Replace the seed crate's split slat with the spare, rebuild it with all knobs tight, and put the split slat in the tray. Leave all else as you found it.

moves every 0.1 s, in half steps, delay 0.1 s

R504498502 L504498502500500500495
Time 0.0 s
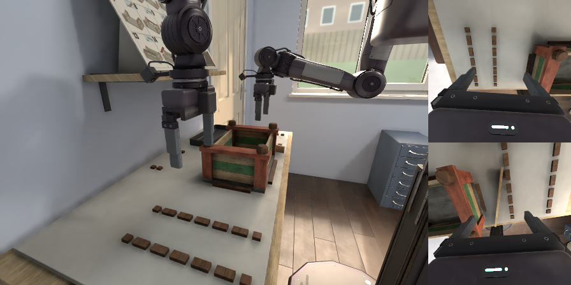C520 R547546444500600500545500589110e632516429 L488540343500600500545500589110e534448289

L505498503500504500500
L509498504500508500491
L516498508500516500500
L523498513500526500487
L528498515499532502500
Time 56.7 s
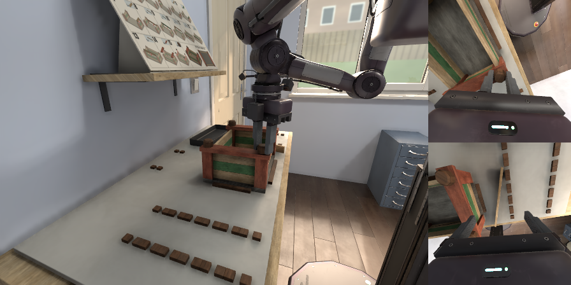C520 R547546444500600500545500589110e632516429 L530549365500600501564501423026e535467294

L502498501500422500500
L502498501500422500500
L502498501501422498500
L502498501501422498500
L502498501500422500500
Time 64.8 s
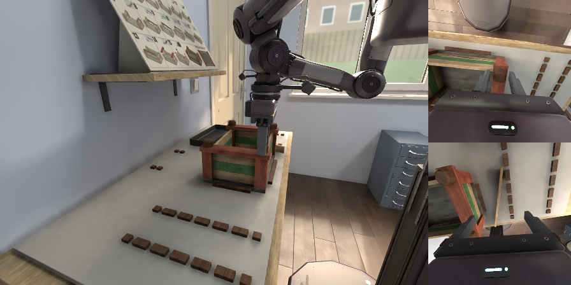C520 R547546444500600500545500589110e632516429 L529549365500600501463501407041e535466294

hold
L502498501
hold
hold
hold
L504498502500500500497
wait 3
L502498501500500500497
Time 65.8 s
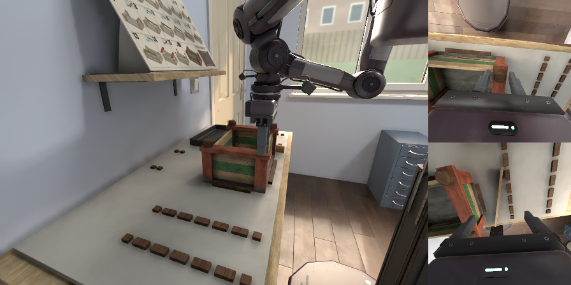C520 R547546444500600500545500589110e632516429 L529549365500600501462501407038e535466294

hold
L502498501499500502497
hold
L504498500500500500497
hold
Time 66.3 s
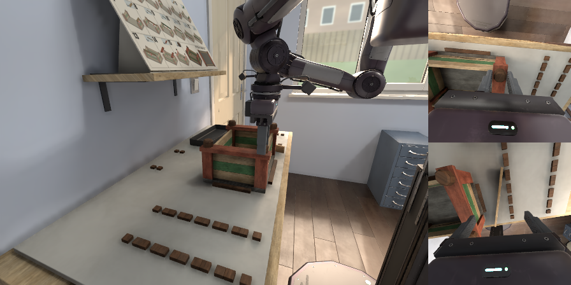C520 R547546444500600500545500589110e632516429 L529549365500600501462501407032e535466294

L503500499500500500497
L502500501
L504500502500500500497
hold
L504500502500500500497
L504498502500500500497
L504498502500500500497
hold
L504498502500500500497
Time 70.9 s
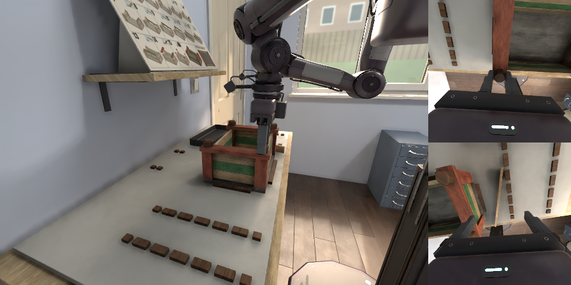C520 R547546444500600500545500589110e632516429 L529549366499600501538499592026e537470294

hold
L504498502500500500500
hold
L504496502
Le493488501
L504498502e499500502
Le501504503
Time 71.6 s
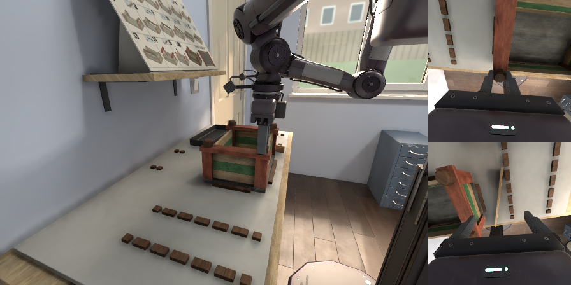C520 R547546444500600500545500589110e632516429 L529549366500600501537499593026e536469294

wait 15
L504498502500500500515
hold
hold
hold
hold
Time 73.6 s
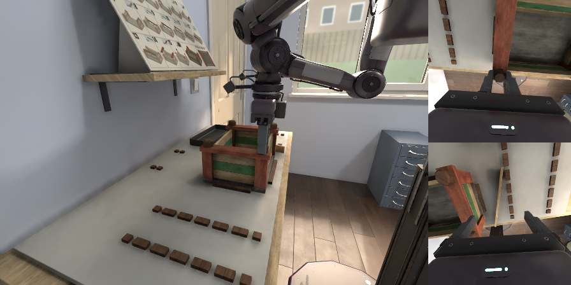C520 R547546444500600500545500589110e632516429 L529549366500600501537499593027e536469294

hold
hold
hold
hold
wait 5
L502498501500508500500
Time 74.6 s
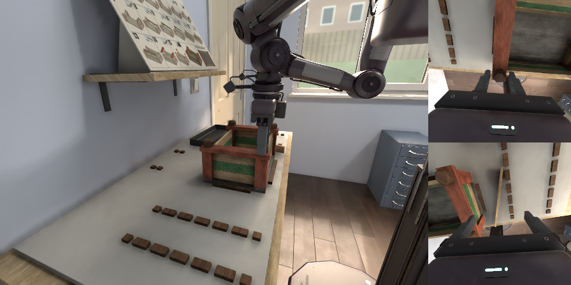C520 R547546444500600500545500589110e632516429 L529549366500600501537499593041e536469294

L502498501499530502500
L503498499499552502500
L504498500500560500500
L502498501500560500500
L502500501499560502500
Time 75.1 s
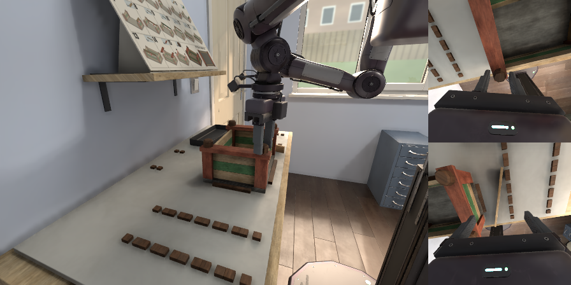C520 R547546444500600500545500589110e632516429 L529549366500600501570499571041e536469294

L502500501499560502500
L504498502500560500500
L502498501500560500500
L503498499499560502500
L504498500499560502500
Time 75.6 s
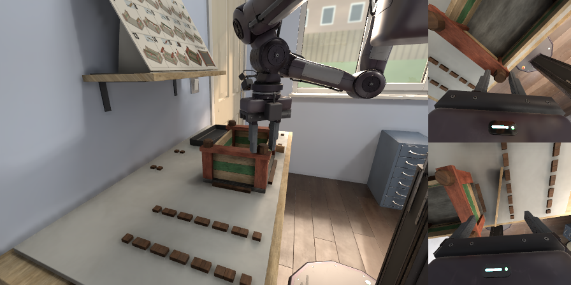C520 R547546444500600500545500589110e632516429 L529549366500600501598500521041e536468294

L504498500500560500500
L504498502500560500500
L502498501501560503500
L502498501501562503500
L502498501500560500500
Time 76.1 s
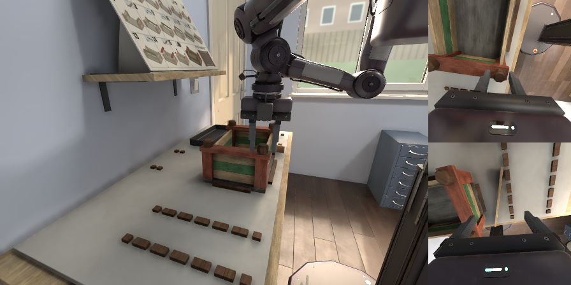C520 R547546444500600500545500589110e632516429 L530549366499600501593501464041e536467293

L504498502500560500500
L504498502499560502500
L502498501499560502500
L502500501500560500500
L503500499500560500500
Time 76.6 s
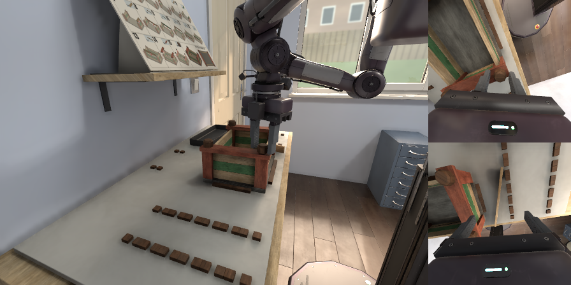C520 R547546444500600500545500589110e632516429 L530549365500600501558501419041e536467293

L503498499499560502500
L504498502499560502500
L504498502500560500500
L504498502500560500500
L504498502501560503500
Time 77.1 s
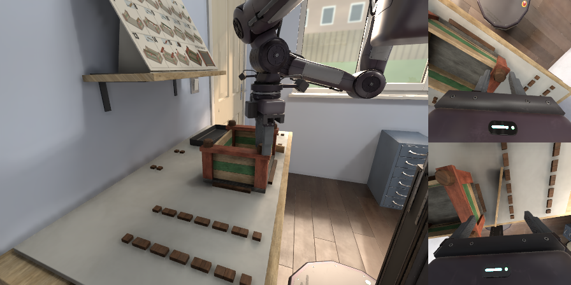C520 R547546444500600500545500589110e632516429 L529549365500600501504501400041e535466294

L504498500501560503500
L503498499500554500500
L502498501500530500500
hold
hold
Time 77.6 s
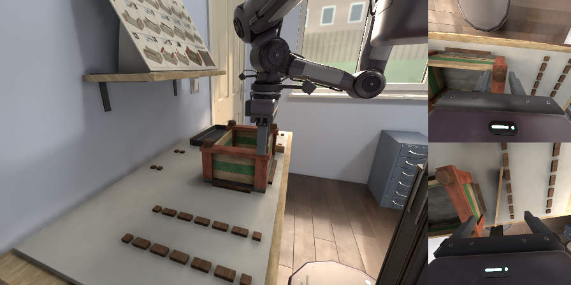C520 R547546444500600500545500589110e632516429 L529549365500600501463501407041e535466293

L504498502500500500500
hold
hold
hold
L504500502500500500497
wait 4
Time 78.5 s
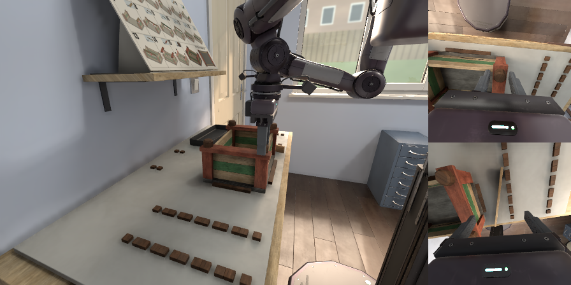C520 R547546444500600500545500589110e632516429 L529549365500600501462501407040e535466294

L503498499500500500497
hold
L502498501500500500497
hold
L504498502499500502497
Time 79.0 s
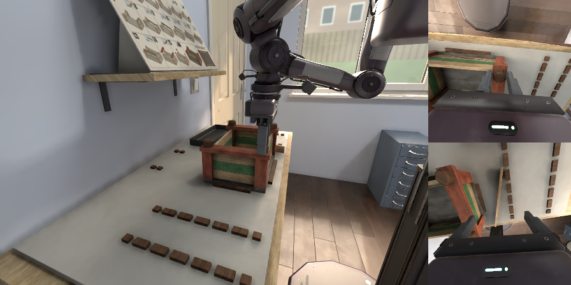C520 R547546444500600500545500589110e632516429 L529549365500600501462501407032e535466293

L504498502
L504498502500500500497
hold
L502498501500500500497
hold
L502498501500500500497
L502498501500500500497
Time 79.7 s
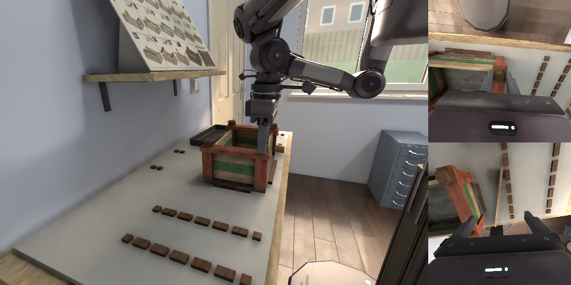C520 R547546444500600500545500589110e632516429 L529549365500600501462501407026e535466294

L502498501500500500497
hold
L502498501500500500497
hold
hold
hold
hold
L504498502
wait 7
L504498502500490500500
L504498502500460500500
L504498502500432500500
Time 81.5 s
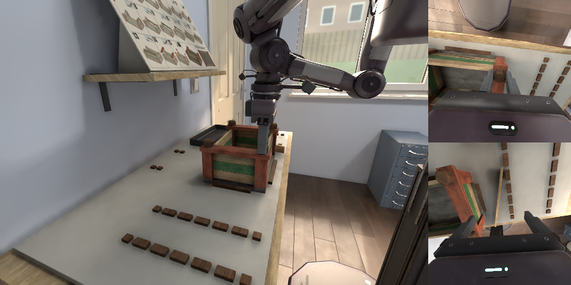C520 R547546444500600500545500589110e632516429 L529549365500600501469501405026e535466294

L502498501500422500500
L502498501501422498500
L502498501501422498500
L502498501500422500500
L502498501500422500500
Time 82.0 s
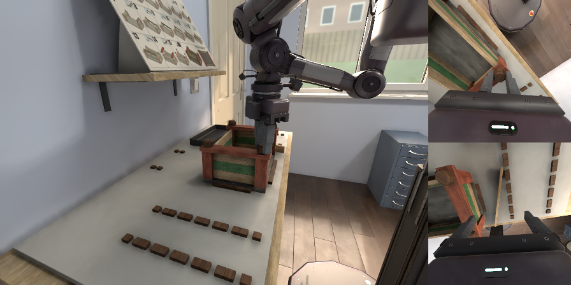C520 R547546444500600500545500589110e632516429 L530549365500600501541501409026e536467293

L502498501500422500500
L502498501500422500500
L502498501500422500500
L502498501500422500500
L502498501501422498500
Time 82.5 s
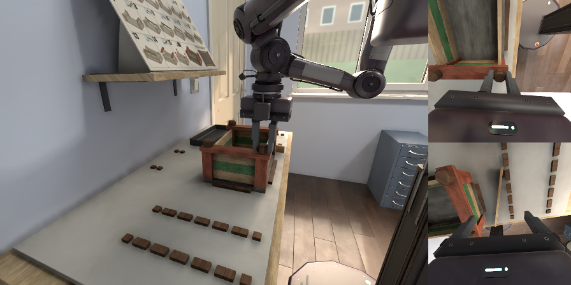C520 R547546444500600500545500589110e632516429 L530549366500600501592501461026e536469293

L502498501501422498500
L504498502500422500500
L504498502500422500500
L504498502501422498500
L504498500501422498500
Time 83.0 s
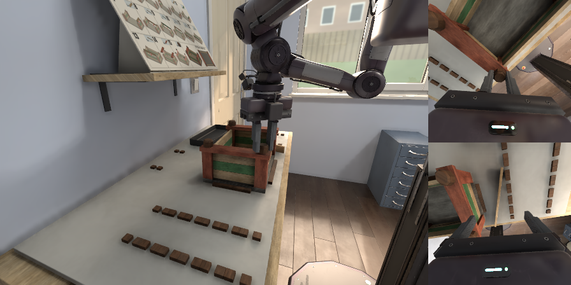C520 R547546444500600500545500589110e632516429 L529549366500600501594500534026e537470293

L504498500500422500500
L504498500500422500500
L504498500501422498500
L504498500501432498500
L504498500500462500500
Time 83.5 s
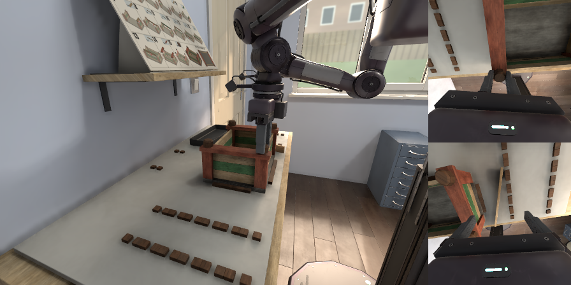C520 R547546444500600500545500589110e632516429 L529549366499600501547499589026e537470293

hold
hold
L504498502500500500500
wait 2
L503496499e493490501
Le492486503
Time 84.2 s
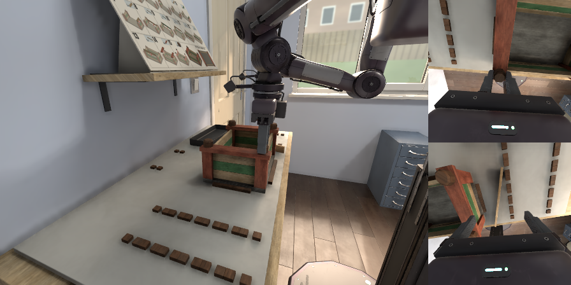C520 R547546444500600500545500589110e632516429 L529549366499600501537499593026e537470294

L504498502e499502502
Le501506503
hold
hold
hold
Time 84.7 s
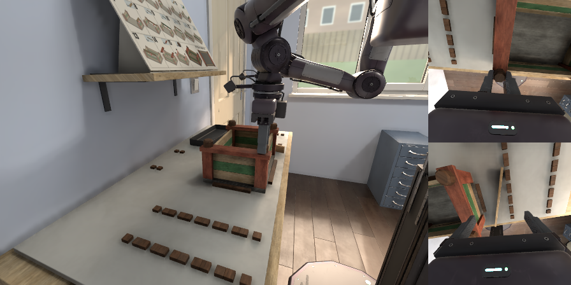C520 R547546444500600500545500589110e632516429 L529549366499600501537499593026e536469294

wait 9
L502498501
hold
hold
L504498502500500500515
hold
hold
hold
hold
hold
hold
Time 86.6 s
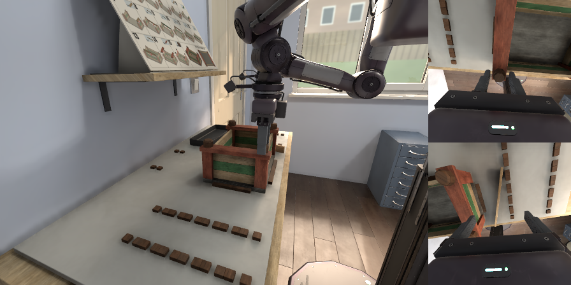C520 R547546444500600500545500589110e632516429 L529549366499600501537499593041e536469294

hold
hold
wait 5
L502498501500510500500
L502498501500534500500
L503498499499552502500
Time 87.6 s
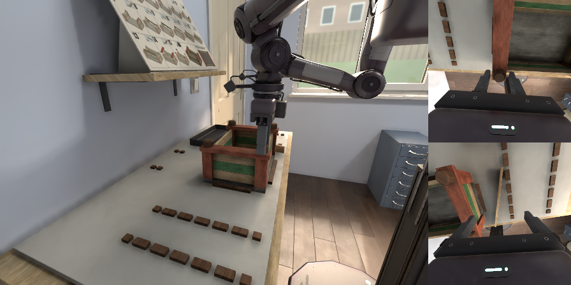C520 R547546444500600500545500589110e632516429 L529549366499600501543499590041e536469294

L503500499499560502500
L502498501499560502500
L502498501500560500500
L504498502500560500500
L504500500499560502500
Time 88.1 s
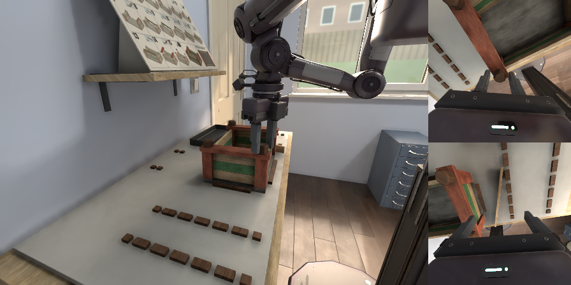C520 R547546444500600500545500589110e632516429 L529549366500600502585500553041e536468293

L504500500499560502500
L504498502500560500500
L504498502500560500500
L502498501501560503500
L502498501501560503500
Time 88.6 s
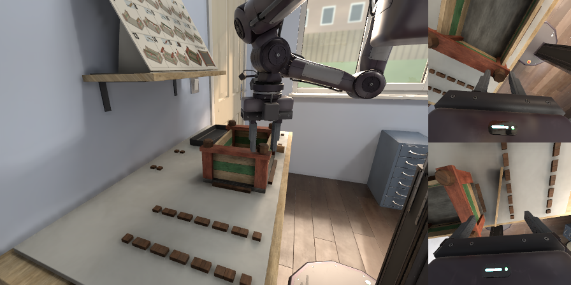C520 R547546444500600500545500589110e632516429 L530549366500600502600500498041e536467293

L502498501500562500500
L504498502500562500500
L504498502499560502500
L504498502499560502500
L504498502500560500500
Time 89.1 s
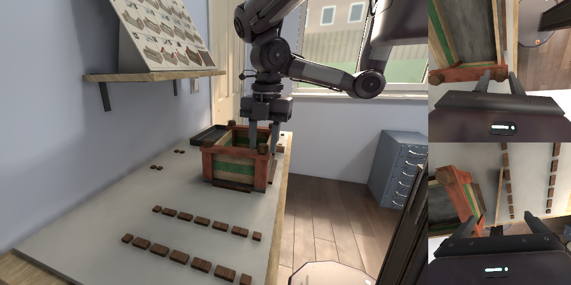C520 R547546444500600500545500589110e632516429 L530549366500600502582501443041e536467293

L503498499500560500500
L503498499499560502500
L504498502499560502500
L504498502500560500500
L503500499500560500500
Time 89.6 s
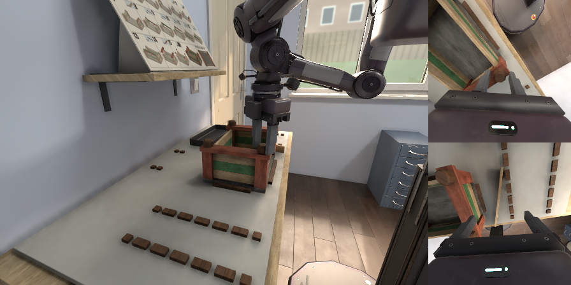C520 R547546444500600500545500589110e632516429 L530549365501600501537501407041e535466293

L503500499501560503500
L503498499501560503500
L504498502500560500500
L504498502500560500500
L502498501499552502500
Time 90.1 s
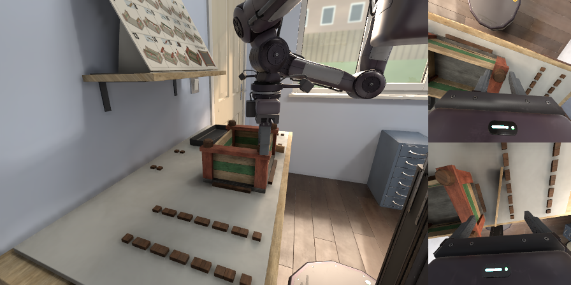C520 R547546444500600500545500589110e632516429 L530549365501600501480502402041e535466293

L502498501499528502500
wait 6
L504498502500500500497
hold
hold
hold
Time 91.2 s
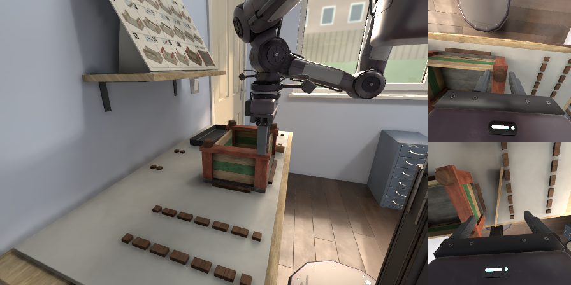C520 R547546444500600500545500589110e632516429 L529549365501600501463501407041e535465294

hold
L502498501500500500497
hold
L502498501500500500497
hold
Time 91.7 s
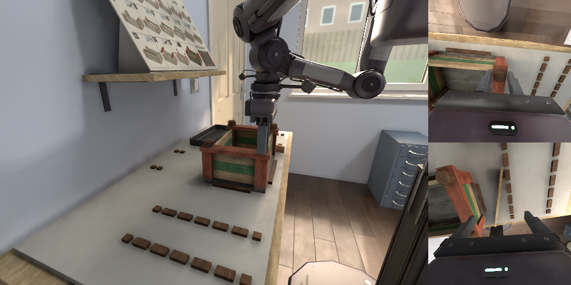C520 R547546444500600500545500589110e632516429 L529549365501600501463501407032e535465294

L504500502500500500497
hold
L504498500500500500497
hold
L504498502499500502497
